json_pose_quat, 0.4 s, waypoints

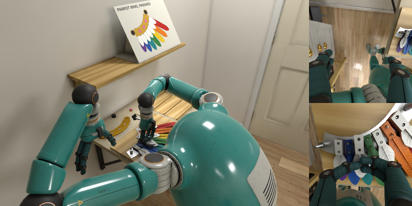R 335 -31 47, 0 1 -100, 12 -99 -1, 0, tips 0 -8 130, 12 7 131, -12 7 131. L 300 289 235, 0 0 -100, 0 -100 0, 126, tips 0 75 145, 12 -74 147, -12 -74 147. Base. Camera -172 605 774, 50 -69 -53, -82 -58 -2
{"right": {"position": [0.335, -0.031, 0.047], "rotation": [0.003, -0.998, -0.058, -0.002], "gripper": 0.000, "thumb": [0.000, -0.008, 0.130], "index": [0.012, 0.007, 0.131], "middle": [-0.012, 0.007, 0.131]}, "left": {"position": [0.300, 0.289, 0.235], "rotation": [0.000, 1.000, 0.001, 0.001], "gripper": 0.126, "thumb": [0.000, 0.075, 0.145], "index": [0.012, -0.074, 0.147], "middle": [-0.012, -0.074, 0.147]}, "base": [0.000, 0.000, 0.000]}

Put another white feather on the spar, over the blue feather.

{"right": {"position": [0.324, -0.005, 0.047], "rotation": [0.009, -0.998, -0.061, 0.001], "thumb": [0.000, -0.002, 0.125], "index": [0.012, 0.001, 0.127], "middle": [-0.012, 0.001, 0.128]}, "left": {"position": [0.299, 0.289, 0.235], "rotation": [0.001, 1.000, 0.001, 0.001]}}
